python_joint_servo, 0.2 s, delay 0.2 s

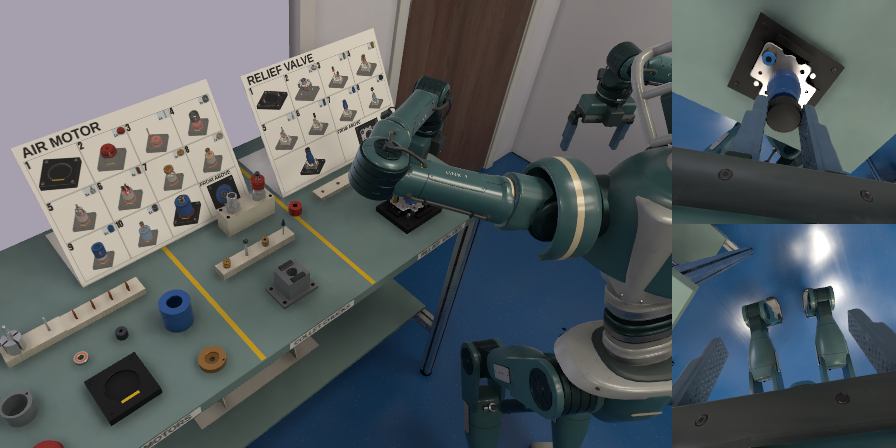R joints 98 20 -76 110 -77 103 -88, 351 -27 182, 0 0 -100, 0 -100 0, 110. L joints -12 104 16 122 -77 86 -93, 342 375 118, 0 0 -100, 80 -60 0, 29. Torso joints 346. Base. Camera -625 709 920, 71 -12 -70, -11 -99 5
right.servo_j([1.715, 0.355, -1.326, 1.922, -1.337, 1.796, -1.530])
right.gripper.move(0.110)
left.servo_j([-0.209, 1.810, 0.272, 2.126, -1.343, 1.499, -1.615])
left.gripper.move(0.029)
torso.move(0.346)
base.move(0.000, 0.000, 0.000)

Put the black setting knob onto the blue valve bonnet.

right.servo_j([1.719, 0.354, -1.324, 1.919, -1.333, 1.799, -1.531])
left.servo_j([-0.251, 1.796, 0.325, 2.127, -1.352, 1.517, -2.438])
left.gripper.move(0.024)
torso.move(0.344)
